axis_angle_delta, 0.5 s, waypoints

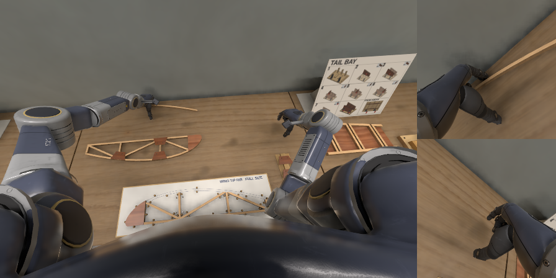R 444 -393 94, 0 0 -100, 100 0 0, 52, tips 15 1 125, 15 93 125, 6 43 74, -10 40 66, -21 39 60. L 669 254 17, 0 0 -100, -99 13 0, 93, tips 15 8 124, 24 -98 127, 7 -102 126, -10 -40 66, -21 -39 59. Base. Head -6 63. Camera 97 -6 718, 45 -4 -89, -10 -100 0

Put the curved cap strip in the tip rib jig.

right position: 0.0 0.0 0.0; gripper: 5.2; thumb: 0.0 0.0 0.0; index: 0.0 0.0 0.0; middle: 0.0 0.0 0.0; ring: 0.0 0.0 0.0; little: 0.0 0.0 0.0
left position: 0.0 0.0 0.0; gripper: 6.1; thumb: 0.0 -1.8 0.1; index: 0.0 1.4 -0.1; middle: 0.0 2.0 -0.1; ring: 0.0 0.0 0.0; little: 0.0 0.0 0.0
base: 0.0 0.0 0.0
